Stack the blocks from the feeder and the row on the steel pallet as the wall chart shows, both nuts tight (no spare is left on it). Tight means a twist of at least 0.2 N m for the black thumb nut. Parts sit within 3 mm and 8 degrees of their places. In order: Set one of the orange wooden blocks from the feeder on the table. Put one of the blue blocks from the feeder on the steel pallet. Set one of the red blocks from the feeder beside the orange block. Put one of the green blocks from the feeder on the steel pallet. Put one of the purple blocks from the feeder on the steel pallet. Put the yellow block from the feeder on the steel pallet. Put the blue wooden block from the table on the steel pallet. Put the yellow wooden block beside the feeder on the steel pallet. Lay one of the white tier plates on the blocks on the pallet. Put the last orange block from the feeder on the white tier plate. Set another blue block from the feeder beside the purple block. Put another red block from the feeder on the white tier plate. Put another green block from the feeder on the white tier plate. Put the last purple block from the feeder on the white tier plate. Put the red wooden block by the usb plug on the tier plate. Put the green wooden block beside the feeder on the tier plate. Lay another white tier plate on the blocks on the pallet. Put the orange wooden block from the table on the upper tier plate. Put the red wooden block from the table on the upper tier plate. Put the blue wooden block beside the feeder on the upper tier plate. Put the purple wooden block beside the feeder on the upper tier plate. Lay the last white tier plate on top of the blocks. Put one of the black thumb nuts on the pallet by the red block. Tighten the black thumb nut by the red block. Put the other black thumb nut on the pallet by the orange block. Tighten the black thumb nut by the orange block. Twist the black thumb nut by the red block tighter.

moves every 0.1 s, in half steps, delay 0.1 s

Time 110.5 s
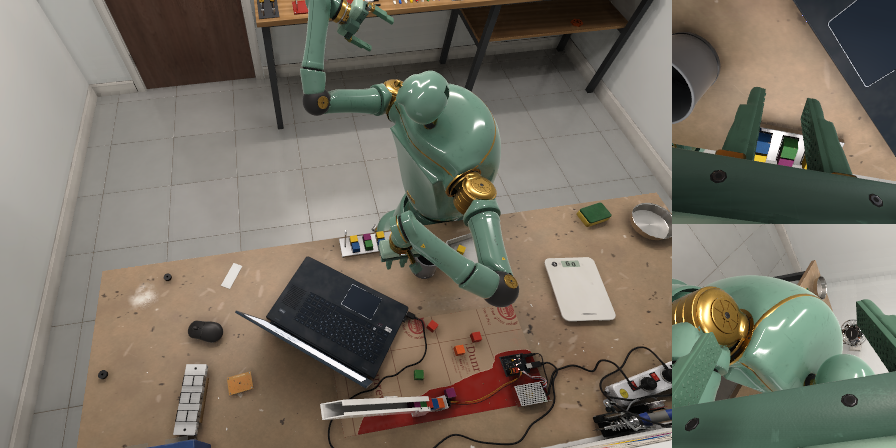C558 R537702551587549494547414479110e484733512 L543785389499600500401499484031e604751355

R511462454587568478500e480508550
R503464448589570473500e481514548
R494466444591570469500e481512556
R488470438593572466500e483512556
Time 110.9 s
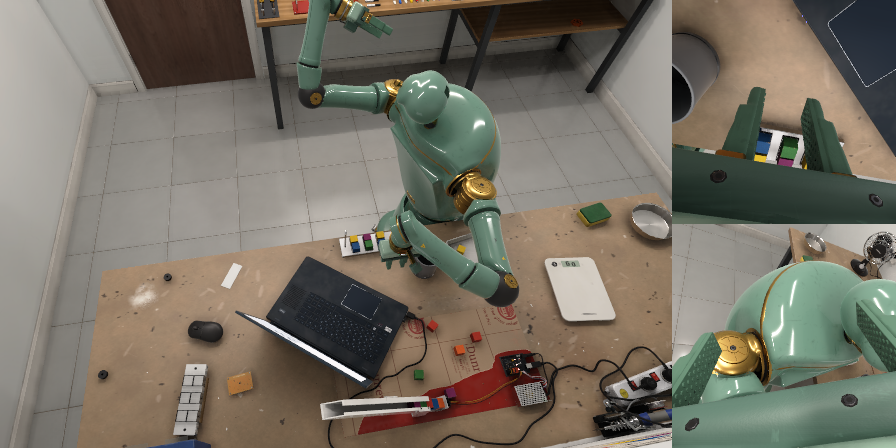C558 R538694540588544480508446416110e480735522 L543785389499600500401499484031e604750355

R481474435595574462500e486514556
R472480430596576456500
R464486429596574451500
R453494428595574449500
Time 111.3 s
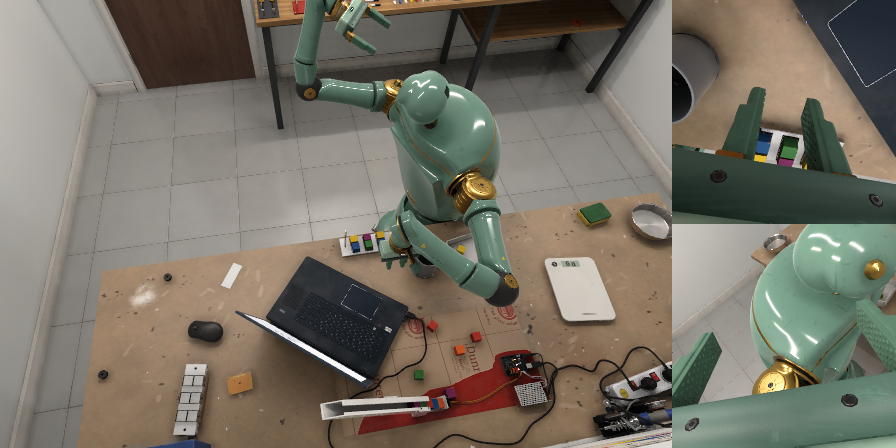C558 R533689525584539462453519414110e477738534 L543785389499600500401499484031e604750355

R446502429592576445500
R439512430591578442500
R435522432591578442500
R434536436588580443500
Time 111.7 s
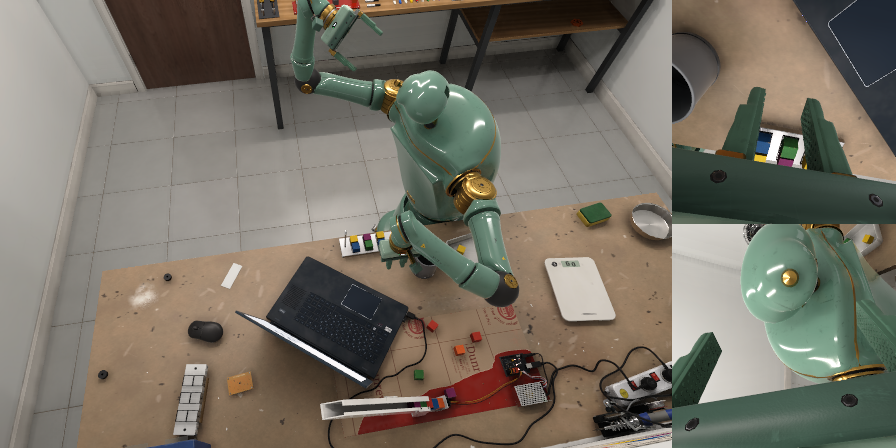C558 R521691510574539445444581482110e476741546 L543785389499600500401499484031e604750355

R435548441587582445500
R440560446587584450500e510496552
R445572453585584455500e514482549
R452582461583586463500e514482543
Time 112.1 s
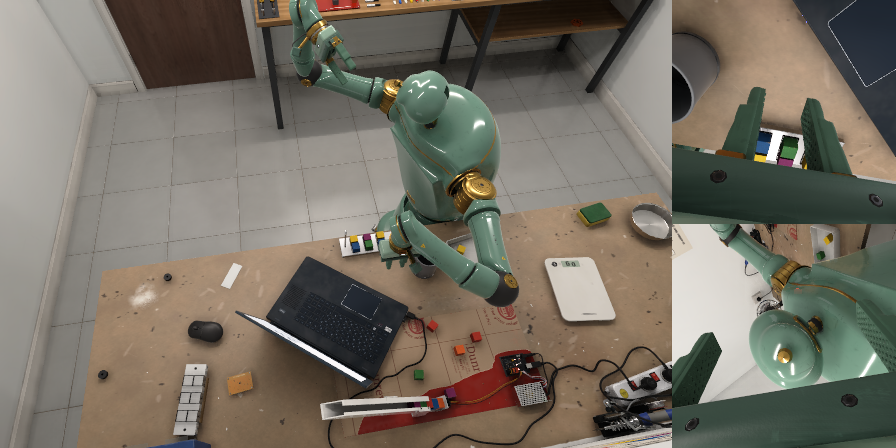C558 R507702498555553436492580559110e477741557 L543785389499600500401499484031e604750355

R456590472580588468500e514478534
R456594485575588475500e515476532
R458592499571588479500e517476533
R459586511562588484500e516476530
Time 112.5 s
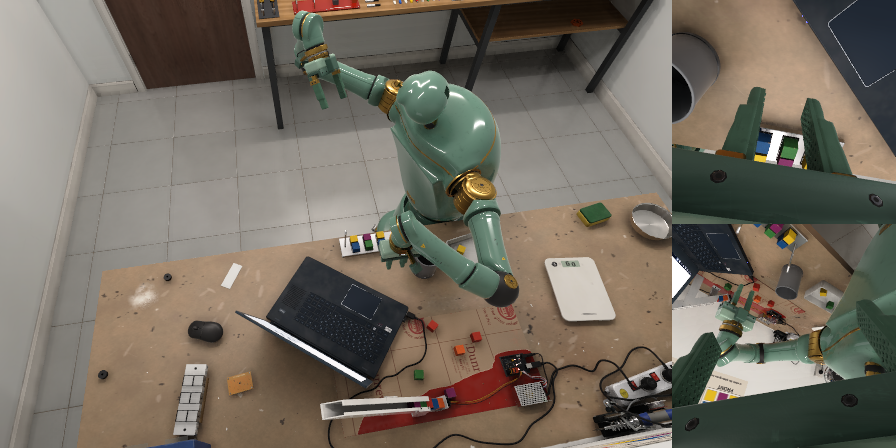C558 R498722493531579447553532578110e480737564 L543785389499600500401499484031e604751355

R461582521555586487500e518478527
R462576528550582489500e517484529
R463568533544578493500e515484523
R468560538538574496500e514490522
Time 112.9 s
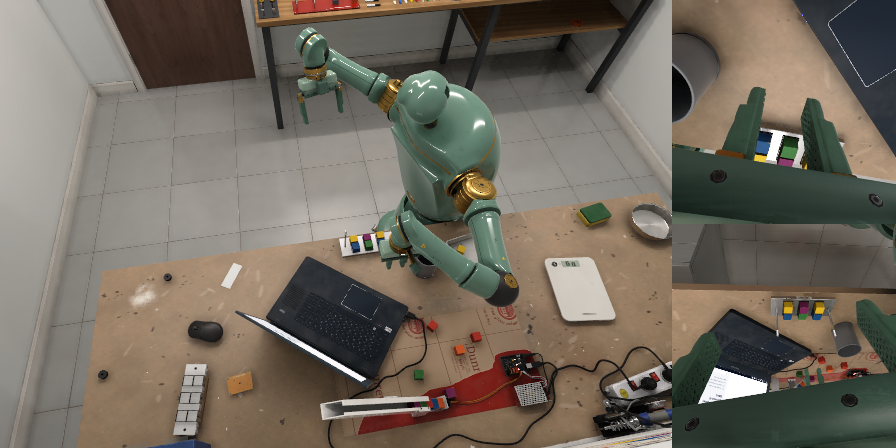C558 R489739497513594468593500537110e483733571 L543785389499600500401499484031e604750355

R473552540532566498500e514488521
R476546539528560498500e513492520
R480542537522554500500e513494520
R484536532520546501500e510496516
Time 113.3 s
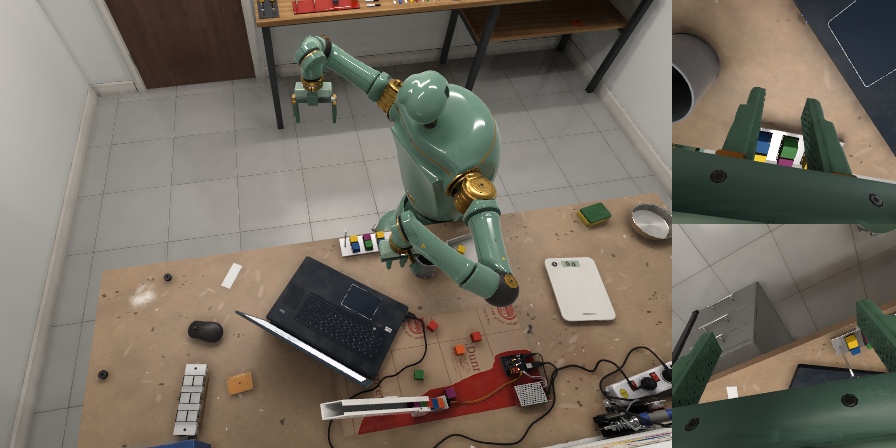C558 R483750505504599487599495488110e486731575 L543785389499600500401499484031e604750355

R488528530517540502500e507498512
R490522524514532503500e508494511
R495516520511524501500
R496512513506518501500
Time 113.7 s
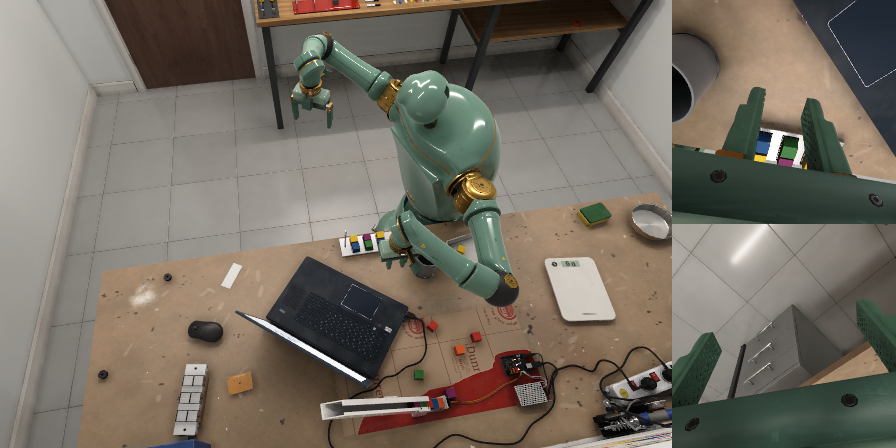C558 R480756511500600498592499461110e488730578 L543785389499600500401499484031e604750355

R498506508504510502500
R500502504502504501500
hold
hold
B501500501
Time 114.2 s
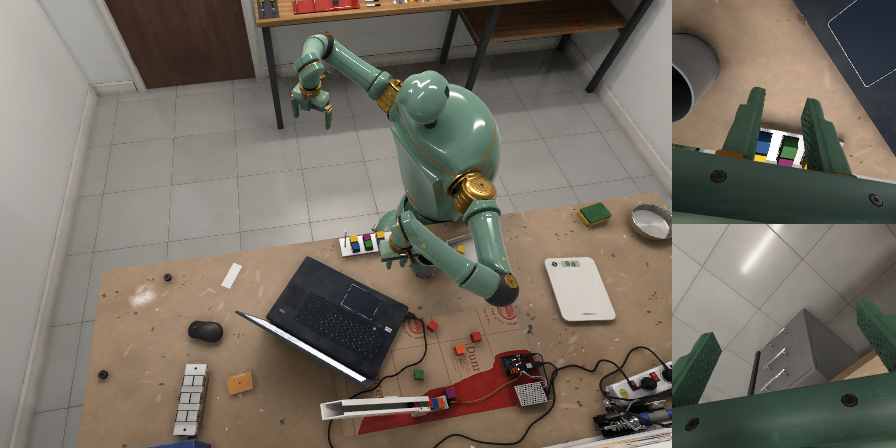C558 R480758513500600500589500455110e488730579 L543785389499600500401499484031e604750355

B503498507
B506496515
B509494523
B512492531
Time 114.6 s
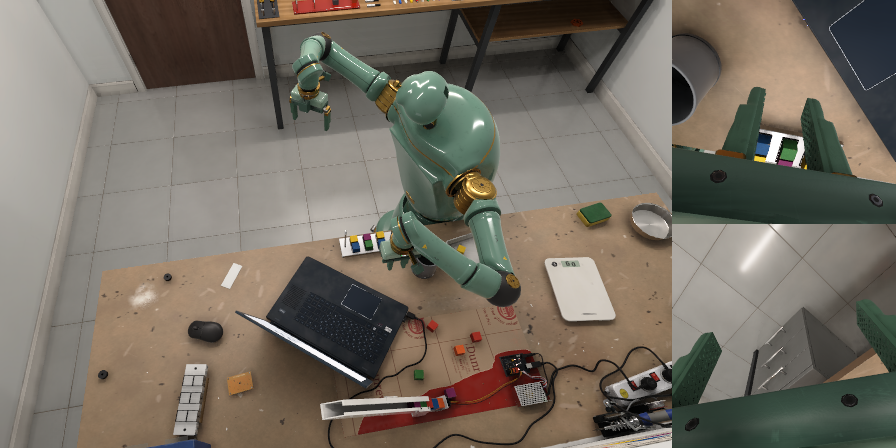C558 R478758510500600500590500457110e485730577 L544785388499600500402499482031e605750355

B515490539
B518489545
B520488550
B522487554
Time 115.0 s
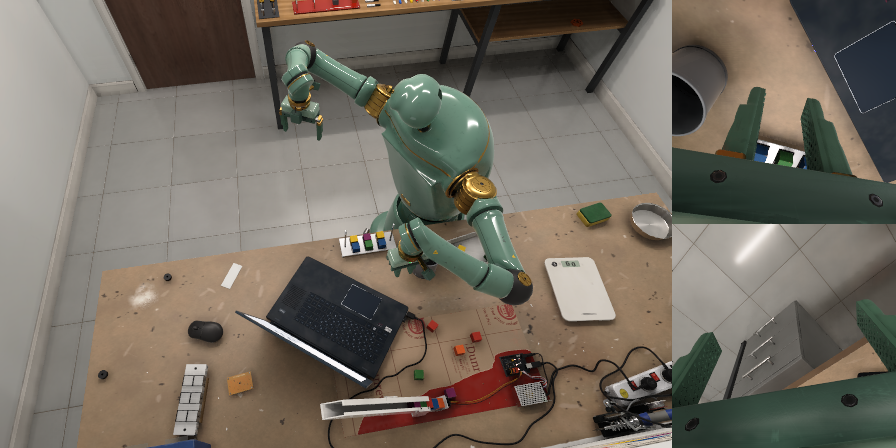C558 R471758497500600500594500467110e471730563 L550785383499600500404499472031e614750357

B523486558
B524486559
B524486559
B523486558
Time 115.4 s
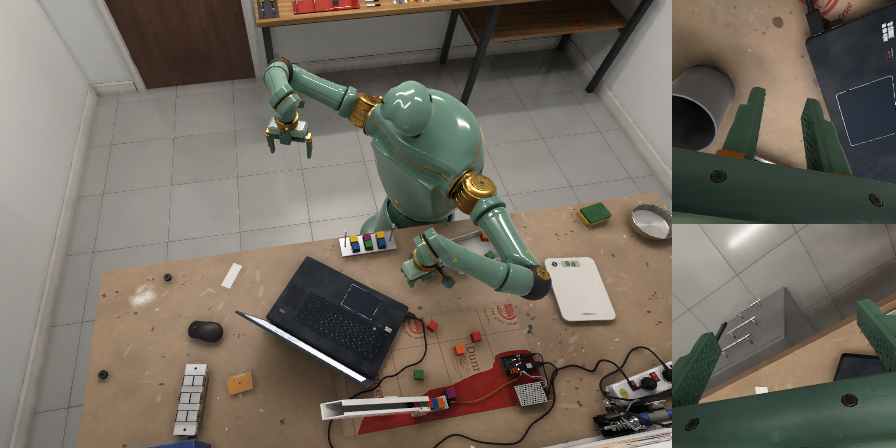C558 R463758474500600500599500483110e451730540 L559785375499600500410499456031e627750360

B522486556
B520488551
B518489546
B516490540
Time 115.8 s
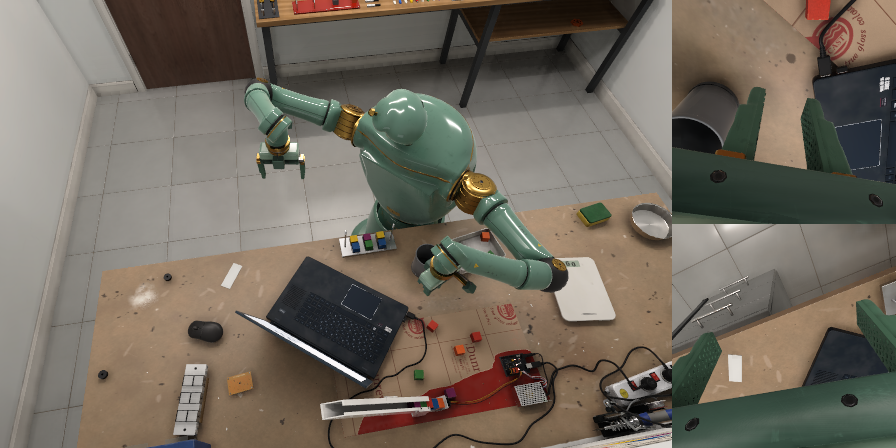C558 R458758451500600500600500500110e436730515 L570785369499600500419499442031e640750366

B513491533
B510493525
B507496517
B504498509
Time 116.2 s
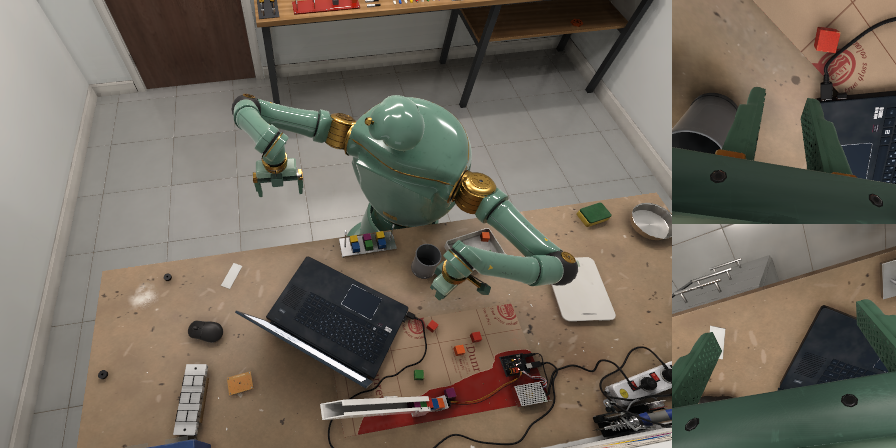C558 R457758437500600500600500510110e429730498 L577785367499600500425499434031e646750370

B502497507
B503493515
B506487529
B509482542
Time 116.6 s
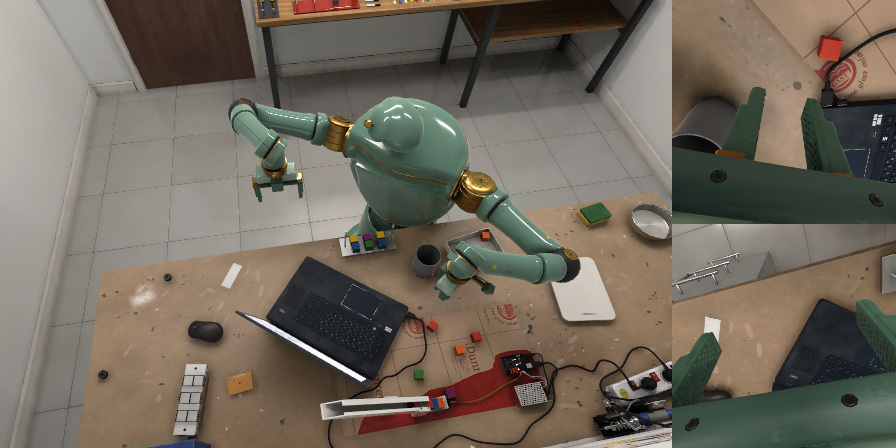C558 R458758433500600500599500513110e427730492 L579785367499600499427499431031e648750373

B512477554
B514472563
B516469571
B517467575
